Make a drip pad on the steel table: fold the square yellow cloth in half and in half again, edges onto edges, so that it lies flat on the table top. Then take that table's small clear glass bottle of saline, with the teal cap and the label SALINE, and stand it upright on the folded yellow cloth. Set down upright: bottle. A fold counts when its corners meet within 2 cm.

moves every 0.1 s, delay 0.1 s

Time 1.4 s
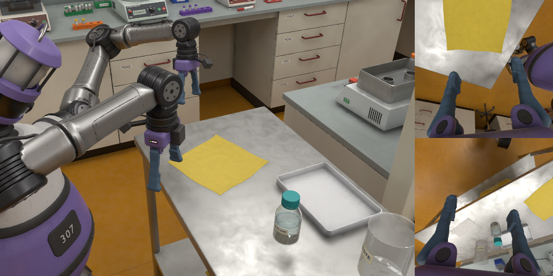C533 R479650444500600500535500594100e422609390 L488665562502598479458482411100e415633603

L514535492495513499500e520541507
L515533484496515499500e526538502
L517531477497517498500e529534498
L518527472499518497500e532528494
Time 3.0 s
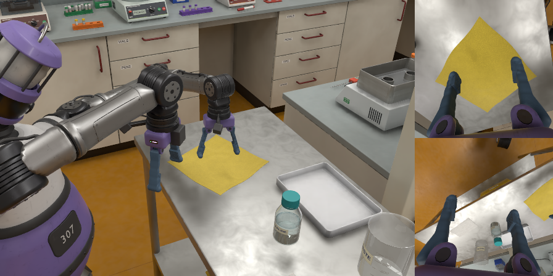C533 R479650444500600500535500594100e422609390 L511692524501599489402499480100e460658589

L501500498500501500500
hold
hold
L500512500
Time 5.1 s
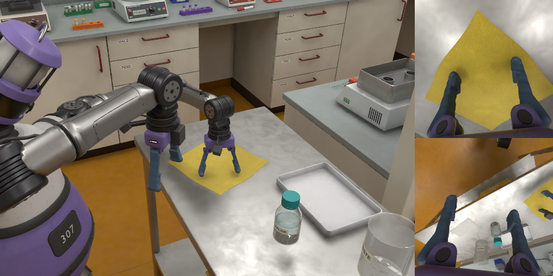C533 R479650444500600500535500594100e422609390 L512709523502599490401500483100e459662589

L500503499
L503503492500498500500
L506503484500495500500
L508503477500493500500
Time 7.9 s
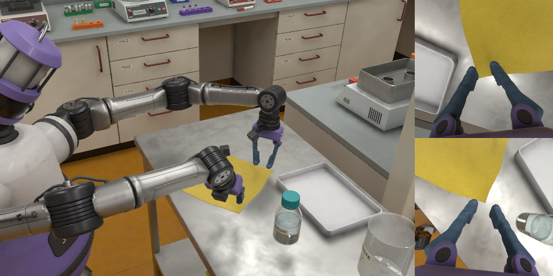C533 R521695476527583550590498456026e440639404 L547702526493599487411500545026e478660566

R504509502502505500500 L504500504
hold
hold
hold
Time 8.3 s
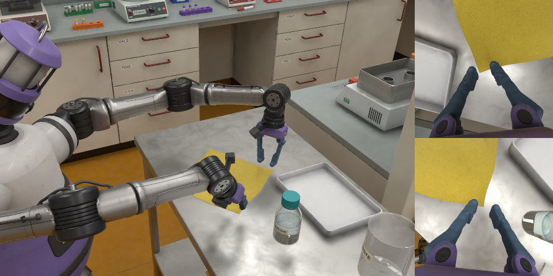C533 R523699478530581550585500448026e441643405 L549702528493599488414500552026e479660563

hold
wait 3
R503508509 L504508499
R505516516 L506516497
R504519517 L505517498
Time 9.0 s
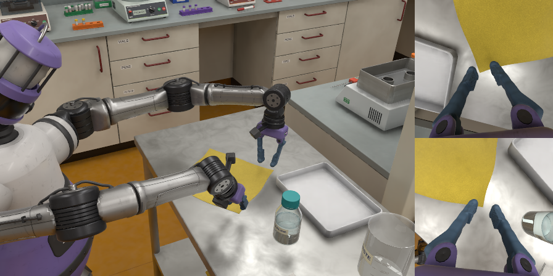C533 R523700479531581550585500448026e441644407 L550703528493599488414500552026e480660562

R503516512 L503513499501501500500
R502513507 L501509499
R501510503 L500508499500500500500
R500506501 L500506500
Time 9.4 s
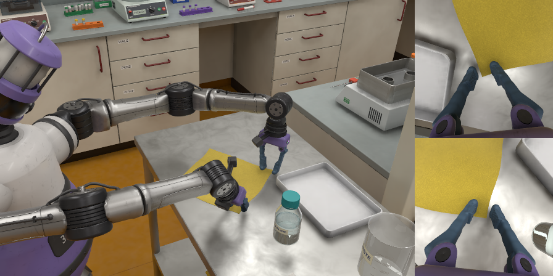C533 R525707484530581550586500448026e442651414 L551709527493599489415500553026e481663561

L500503500
hold
hold
R500503500500500500500
R501504501
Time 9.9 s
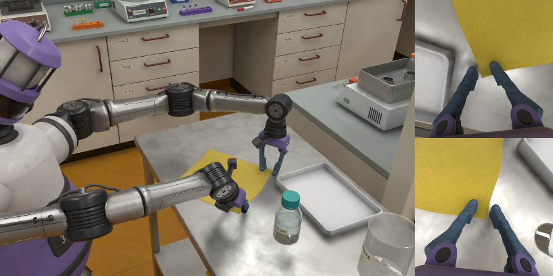C533 R525708485531581550585500448026e442651414 L551709527493599488415500552026e481663561

L500504500
hold
R499504501500500500494 L500504501500500500494
R497504502 L498505501
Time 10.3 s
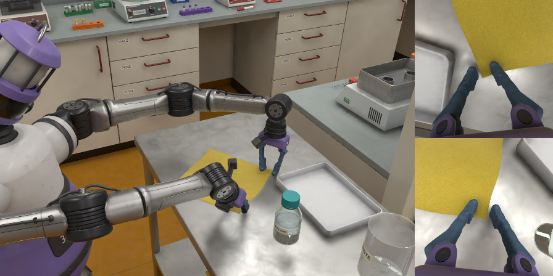C533 R525708485531580551585500448026e442652414 L551709527493599488415500552026e481663561

R496505503499500500487 L497505502500500500488
R496505503 L497505503
R497504502499500500494 L497504503499500500493
R496505503500500501494 L495505504500500501494
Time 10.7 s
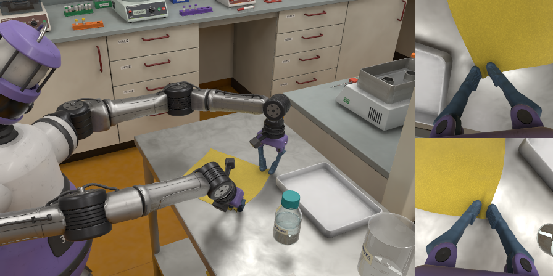C533 R523709486531580550585500448008e442650413 L550710528493599489415500552008e480663562

R496505503 L496504503500500501495
R498505502499499500495
hold
R500504500500500501500
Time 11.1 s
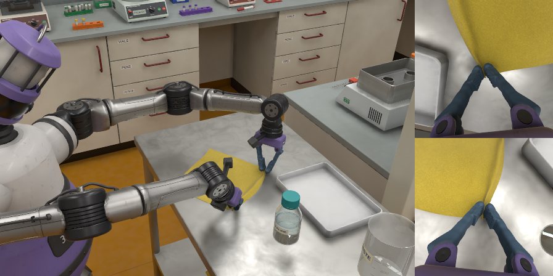C533 R522709486531581550585500448001e442650412 L549710528493599488415500553003e479664564

hold
hold
hold
hold
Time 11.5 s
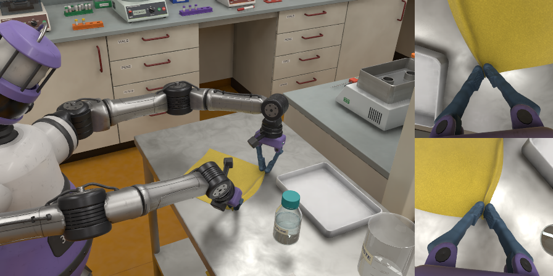C533 R522709486531580551585500448001e442650412 L548710528492599488415500553002e479664564

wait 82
Re502507498
Re502513494
R500505500e502516493
Re502518494
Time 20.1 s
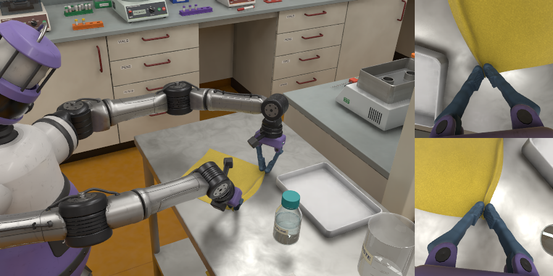C533 R522709486531580551585500448001e442652411 L548710528492599488415500553002e479664564

Re502518496
Re501521496
Re501521497
Re500521499 Le500502499
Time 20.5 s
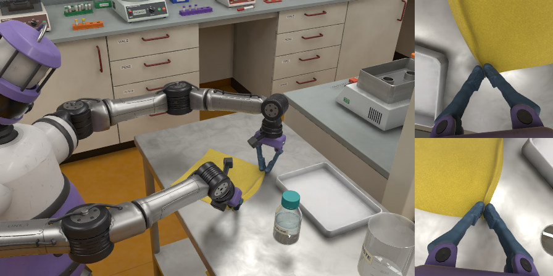C533 R522709486531580551585500448001e443660409 L548710528492599488415500553002e479664564

R500504500e499521500
R500495502e500511504 L498495500500499500500
R500481505 L495480499
R495469510500499497500 L488469502498499497500
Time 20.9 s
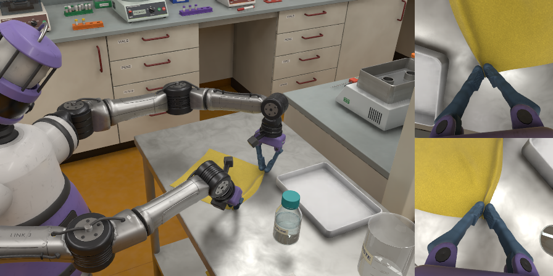C533 R522707487530581551585501448001e443667409 L548708528492599488414499552002e479664565

R485467513499499494500 L480467507497500494500
R477472516498500493500 L474473513495500493500
R472478519498500492500 L471479517493500491500
R469485520497500490500 L468486521492500488500
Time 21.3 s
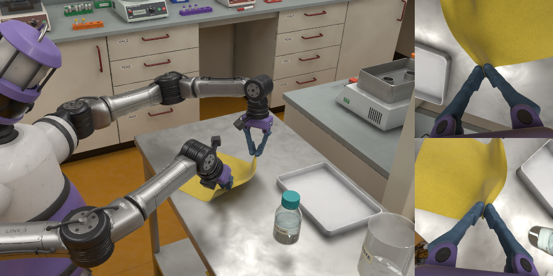C533 R515694493537579549585492448001e443659406 L539695532502599483415511551002e471661576

R466493521496499489500 L465492522491500486500
R466500521495499489500 L465500521490500485500
R468505520495499489500 L467505520489501485500
R471509518495499489500 L470509518490501486500
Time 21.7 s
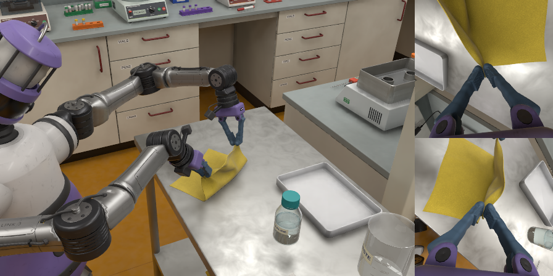C533 R500692502550574545583474450001e442652403 L524693541524593471420536548002e449662597

R474512516494500489500 L473512516490500486500e438495524
R481511511496500492500 L480511511492500489500e453498514
R491506506498500496500 L490506506
R498503501 L498502502499500499500
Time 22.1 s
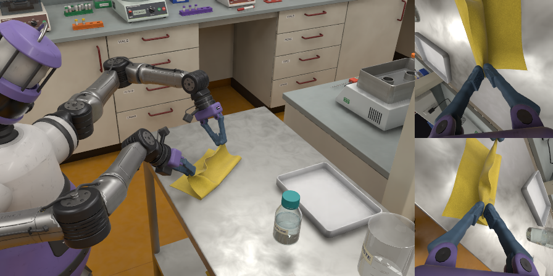C533 R490696508560569540578460453001e442648408 L514697547540582460429555543002e423660607

L500501500
hold
R500500500 L500500500
hold
hold
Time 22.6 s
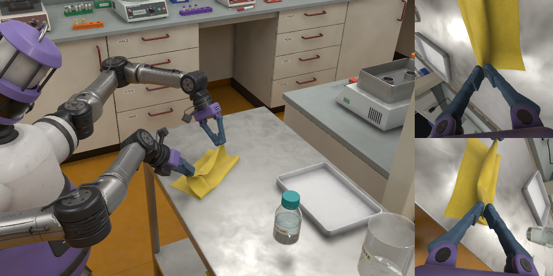C533 R490696508560569540578460453001e442648408 L514697547540582460429556543002e421660608

hold
hold
hold
hold
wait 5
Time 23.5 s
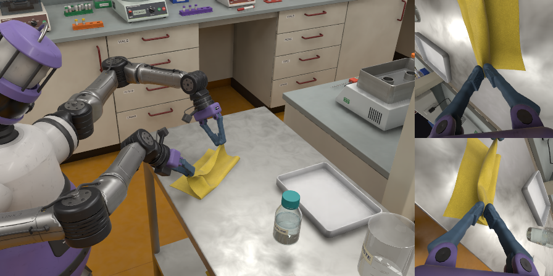C533 R490696508560569540578460453001e442648408 L514697547540582460429556543002e421660607

hold
hold
hold
hold
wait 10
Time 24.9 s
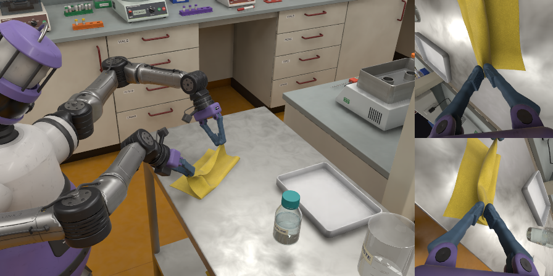C533 R490696508560569540578460453001e442648408 L514697547540582460429556543002e421660607

hold
hold
hold
hold
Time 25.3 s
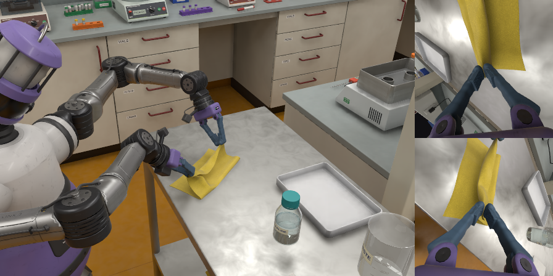C533 R490696508560569540578460453001e442648408 L514697547540582460429556543002e421660607

hold
hold
hold
hold
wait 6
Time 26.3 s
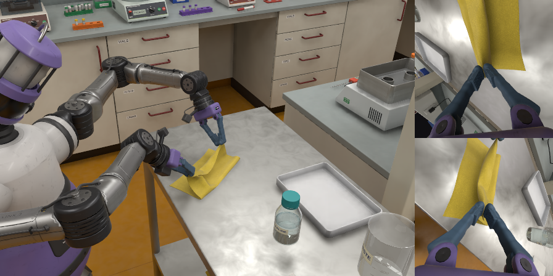C533 R490696508560569540578460453001e442648408 L514697547540582460429556543002e421660607

hold
hold
hold
hold
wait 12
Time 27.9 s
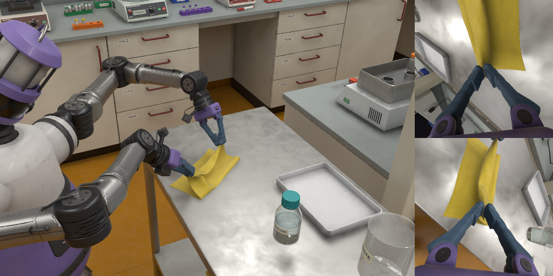C533 R490696508560569540578460453001e442648408 L514697547540582460429556543002e421660607

hold
hold
hold
hold
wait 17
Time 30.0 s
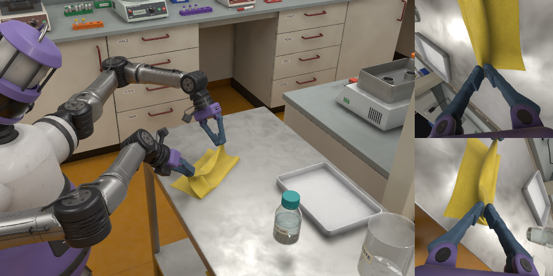C533 R490696508560569540578460453001e442648408 L514697547540582460429556543002e421660607

hold
hold
hold
hold
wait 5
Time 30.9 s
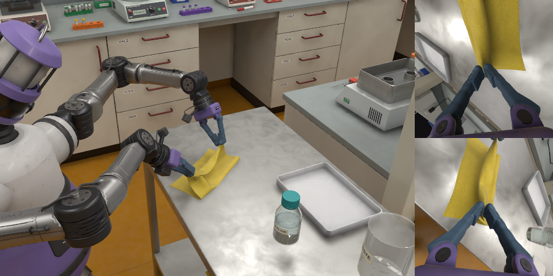C533 R490696508560569540578460453002e442648408 L514697547540582460429556543002e421660607

hold
hold
hold
hold
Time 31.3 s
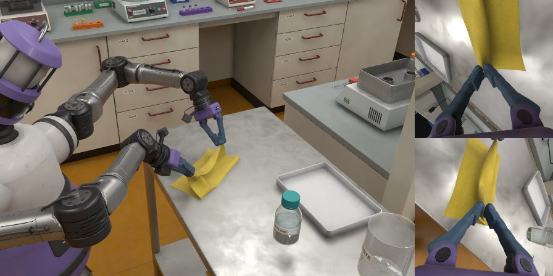C533 R490696508560569540578460453002e442648408 L514697547540582460429556543002e421660607

hold
hold
hold
hold
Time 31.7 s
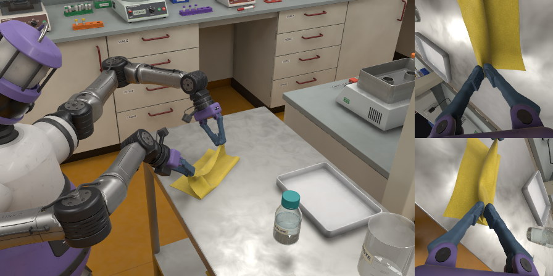C533 R490696508560569540578460453002e442648408 L514697547540582460429556543002e421660607

hold
hold
R492505505497499494500 L491506506498500497500
R483510509494499488500 L482511511497500495500
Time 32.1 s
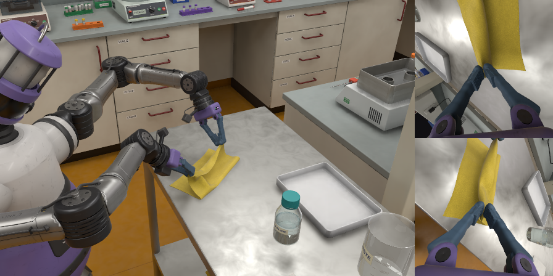C533 R490696508560569540578460453002e442648408 L514697547540582460429556543002e421660607

R479512511494499488500e499502515 L480512514497500494500
R483512508495499490500e502519511 L483512512497500495500
R487512506497499494500e504538504 L487512509498500497500
R489511505499500498517e503546501 L490510507499501499517e490500499
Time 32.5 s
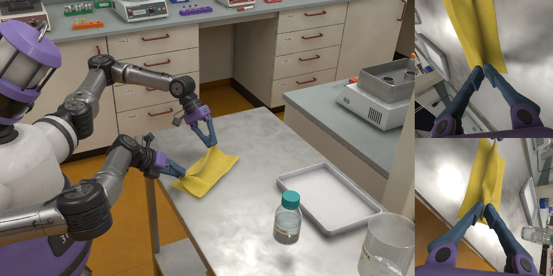C533 R483701512570562536571444458002e442651414 L506702552547577456433563540002e407659609

R492507504500500500500e501532501 L493506506e491501500
R494503503501500502525 L495503504501500502525
R494501503503500505500 L495502503503500506500
R494500503505500508500 L495500503505500509500
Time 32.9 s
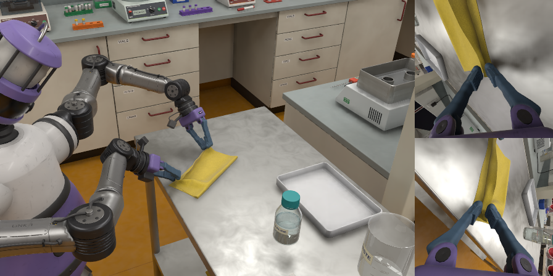C533 R479704514570561536571443458018e442664414 L502706555546577456434563540016e403659609

R495501503507500512500 L495501503508500512500
R495500503509500514500 L496501503509500515500
R497500502509500514500 L498501502510500516500
R498500501509500514500 L498501501510500516500
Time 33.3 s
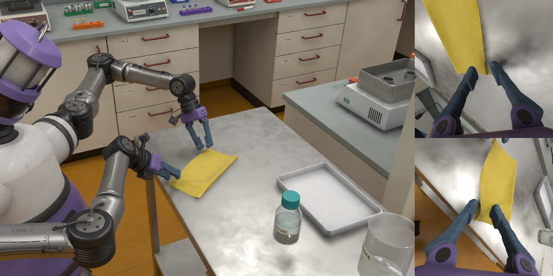C533 R476704515560568542579460453027e442668412 L500706556532588464424546546027e410657609

R499500501509500515500 L499500500510500516500
R499500501508500514500 L499500500510500516500
R498500501508500514500 L499501501510500516500
R498501501508500513500 L498501501510500516500
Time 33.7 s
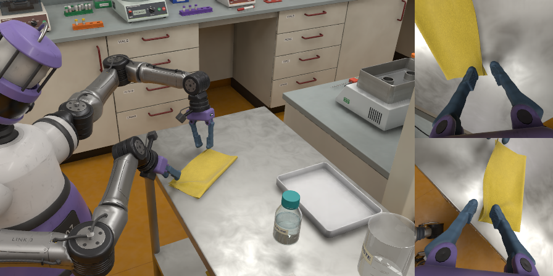C533 R476704516544574551585484450027e442673408 L500706557509597478416519551027e424658607

R497504502506500510500 L497503501508500512500
R496507503504500507500 L496507502505500507500
R496508503 L496509503502500503500
R498508501 L498508501
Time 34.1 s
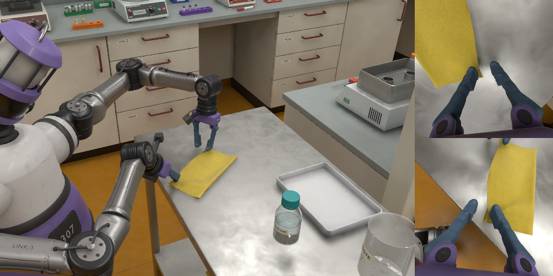C533 R474706517532575558586503449027e441677407 L498707557491599489414498552027e435660604

L500504500
R500499500 L500500500
R500488500 L500489500
R500474500 L500475500
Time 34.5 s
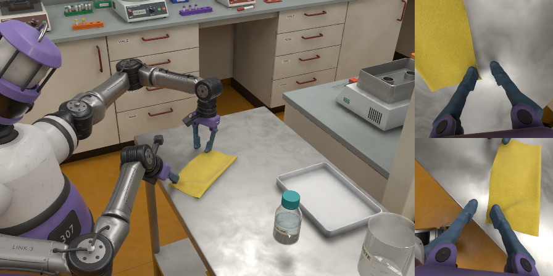C533 R474708517532575559586503449027e441678407 L498709558490599490414497552027e434660604

R499466500 L500466500
R500467500 L500467500
R501478500 L500478500
R500490500 L500491500
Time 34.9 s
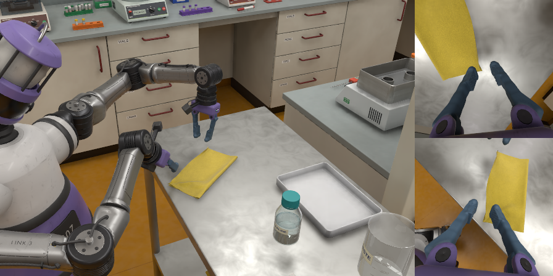C533 R474695517532575558586503449027e442672408 L498696558491599490414497552027e436660603

L500498500
hold
hold
R496485487496500502500 L499497480501485500500
